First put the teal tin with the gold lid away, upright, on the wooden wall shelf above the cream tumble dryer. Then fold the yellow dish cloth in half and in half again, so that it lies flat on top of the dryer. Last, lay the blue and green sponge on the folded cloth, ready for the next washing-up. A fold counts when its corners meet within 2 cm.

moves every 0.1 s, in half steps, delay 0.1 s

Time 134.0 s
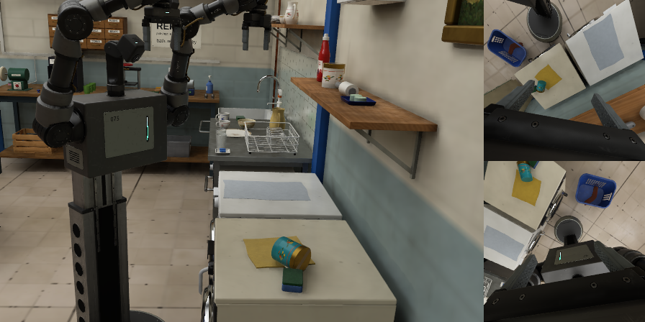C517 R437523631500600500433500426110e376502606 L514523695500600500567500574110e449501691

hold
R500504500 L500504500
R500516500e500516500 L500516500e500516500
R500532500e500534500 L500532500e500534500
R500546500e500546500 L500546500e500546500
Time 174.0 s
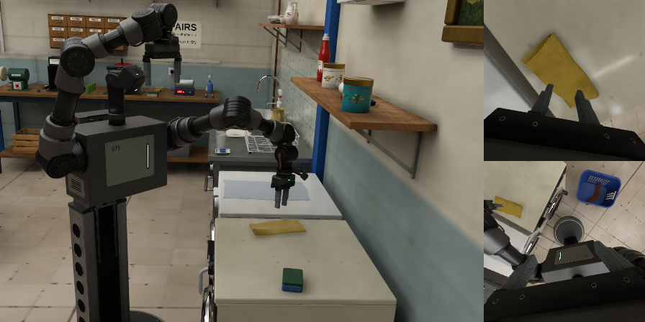C517 R437550631500600500433500426110e376529606 L546676680496600492446491416043e498576663

L468506498499460502505
L468504498497460501500
L469504499499462502503
L469506499500462500500
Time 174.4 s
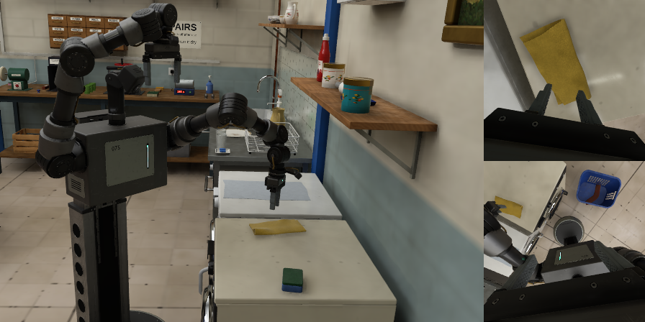C517 R437550631500600500433500426110e376529606 L539677679498599490471490405048e494574661

L468506498500460500500
L468506498499460502500
L468506498499460502503
L471508500499460502500e484490492
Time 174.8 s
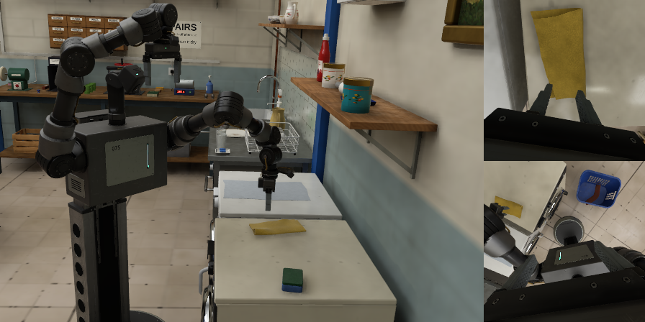C517 R437550631500600500433500426110e376529606 L534679679500599489495489401046e491573659

L471508500500460500500e484492492
L475510498500464500500
L475514498500468500500
L469524496499478502500
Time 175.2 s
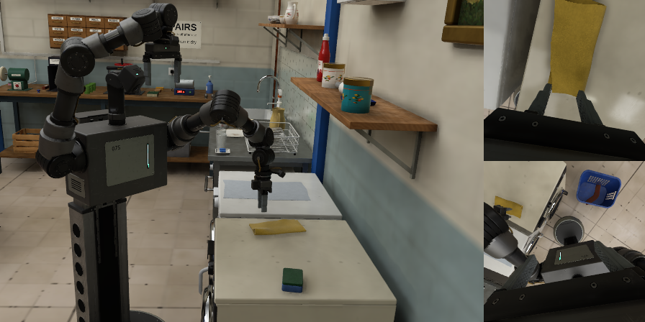C517 R437550631500600500433500426110e376529606 L528680679503599489522489403049e488572657

L464534496499490502500
L469538496
L478534497
L488520497
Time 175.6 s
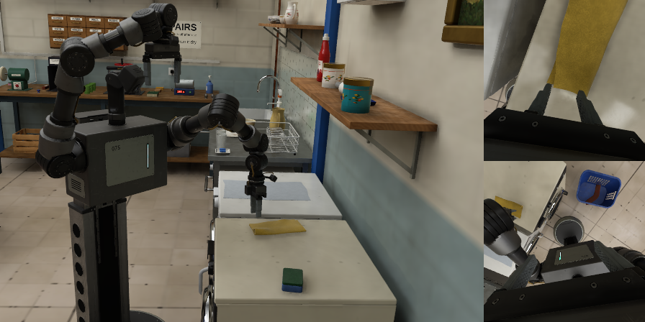C517 R437550631500600500433500426110e376529606 L521687678503599489532489406049e487577653

hold
hold
L499500502
hold
L501506503
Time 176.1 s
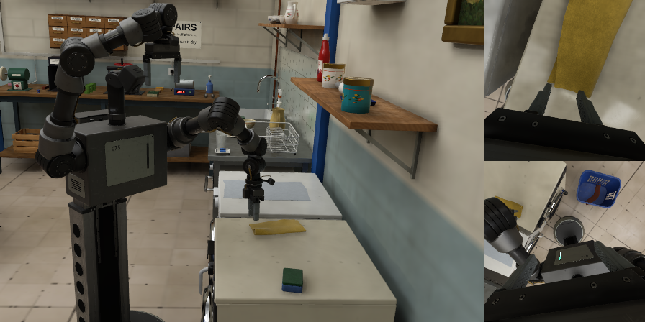C517 R437550631500600500433500426110e376529606 L520689678503599489532489406049e487578652

L502518504
L501530506
L501532506
L502528504
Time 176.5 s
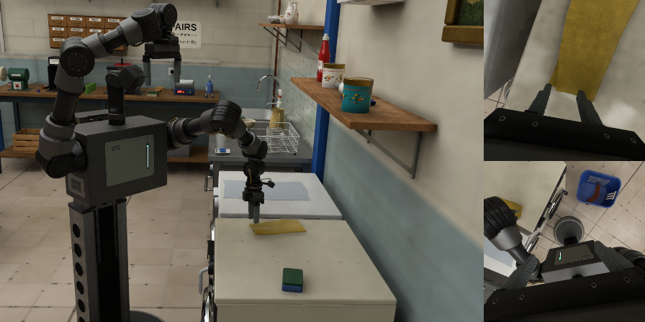C517 R437550631500600500433500426110e376529606 L520693679503599489532489406049e489581652

L502522501
L500518500
L497518501
L499514502500500500497
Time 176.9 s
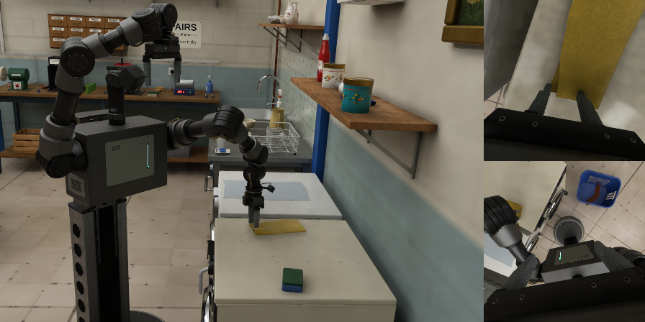C517 R437550631500600500433500426110e376529606 L521698679503599489532489406049e492586652

L498508503
L497504505500500500492
L498504506
L498504506500498500496
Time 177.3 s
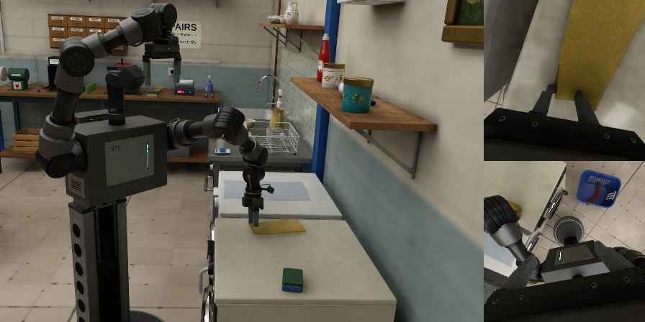C517 R436550631500600500433500426110e376529606 L520699679504599489532488406041e492586652

L497504508
L497504508500500500495
L497504508
hold
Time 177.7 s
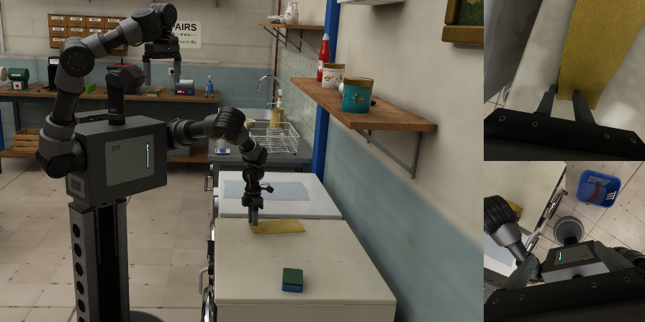C517 R436550631500600500433500426110e376529606 L520699681504599489532488406033e493586653

hold
L499498502
L499486502e495484504
L499472502500500500497e489470505
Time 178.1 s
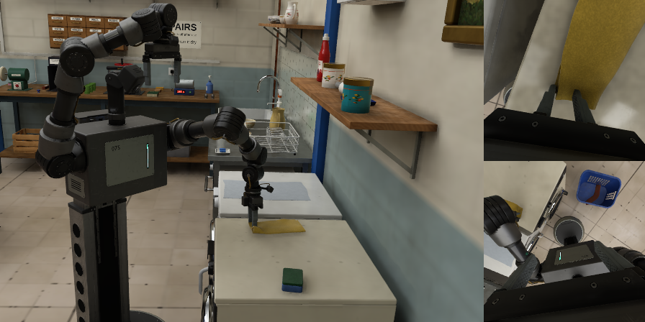C517 R437550631500600500433500426110e376529606 L520698681504599489532488406032e493585653

L500458500500500500490e484460506
L500458500e484462506
L500464500500500500505
L500478500
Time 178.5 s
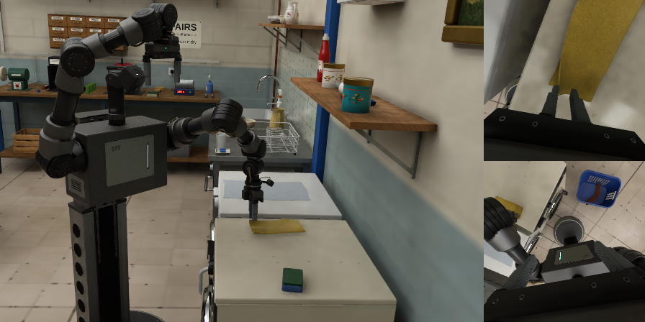C517 R436550631500600500433500426110e376529606 L520690681504599489532488406022e490578654

L500490500
hold
hold
hold
hold
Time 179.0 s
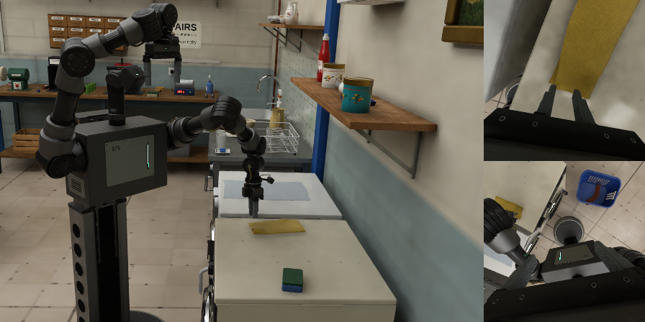C517 R437550631500600500433500426110e376529606 L520689681504599489532488406032e489577654

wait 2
L501504491498506499532
L503510485497510498540
L503520485496510499540
L502526489497508501540
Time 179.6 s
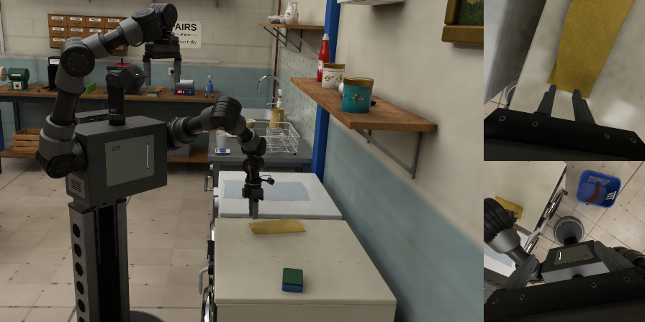C517 R436550631500600500433500426110e376529606 L520690679504599487528487405040e490579654

L502530494500504500528
L501528498
L498526499
L500522500500500500496
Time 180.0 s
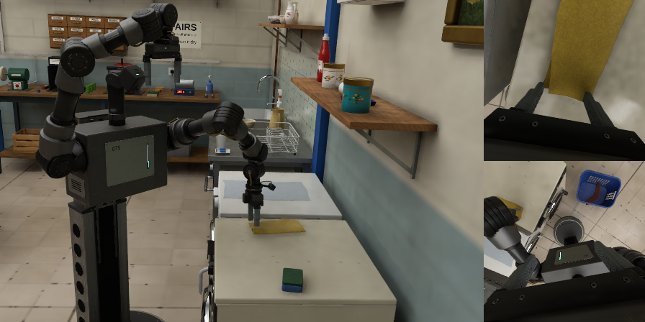C517 R437550631500600500433500426110e376529606 L521696678504599487526486404075e492584653

L499514502
L499506504500500500493
L498502506
L498502506498500499496
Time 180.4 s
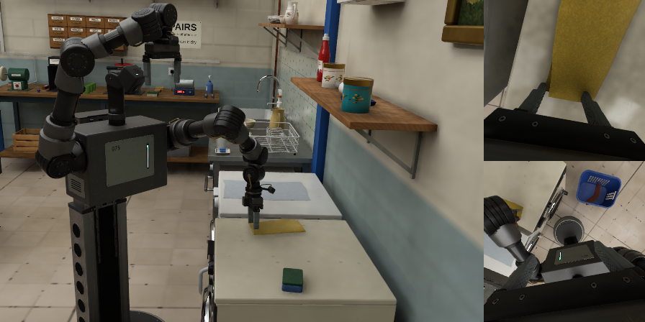C517 R436550631500600500433500426110e376529606 L521698678504599487525486404067e493585653

hold
L499504504500500500496
L499504504
L498502506
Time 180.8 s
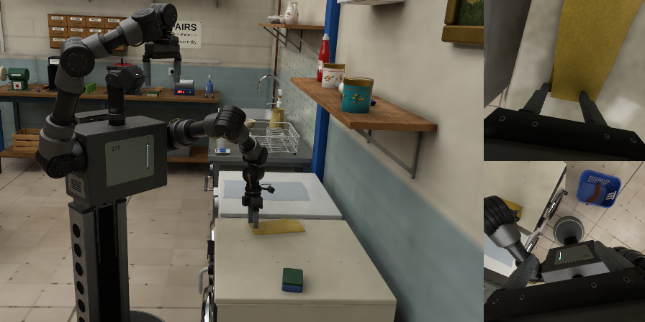C517 R436550631500600500433500426110e376529606 L520698679504599487526486404059e493586653

hold
L499500502
L498488499
L498474499
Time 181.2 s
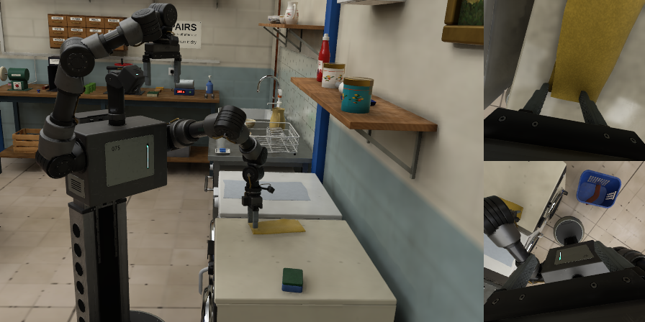C517 R436550631500600500433500426110e376529606 L520698680504599487526486404059e493585654

L497462498
L496456499
L496458499
L496468499
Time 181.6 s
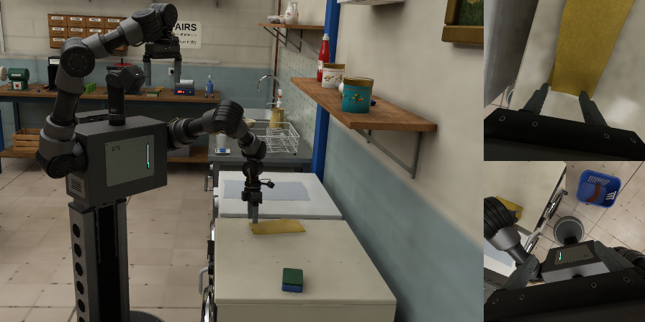C517 R437550631500600500433500426110e376529606 L519691680504599487526486404059e489578654

L497484501
L500494500
hold
hold
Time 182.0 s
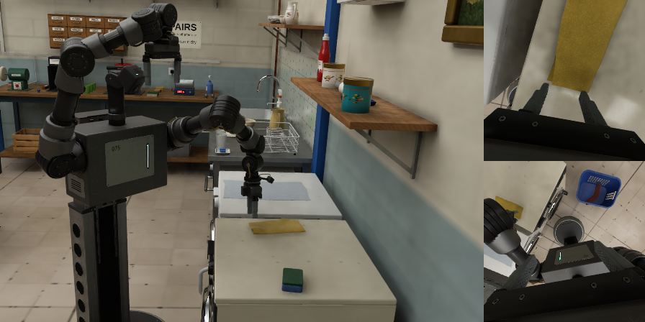C517 R437550631500600500433500426110e376529606 L519687680504599487526486404059e488576654

hold
L506498502500506500503
L514498504500514500497
L523498508500522500500e520496520
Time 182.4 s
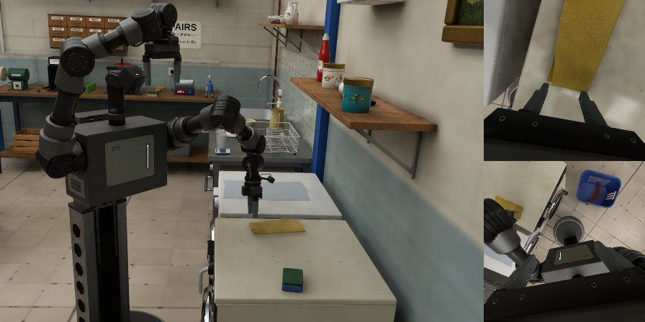C517 R436550631500600500433500426110e376529606 L520687680503599487521486403062e489576655

L529498510500530500492
L534494510500536500500
L536492511500538500500
L538492511500540500500
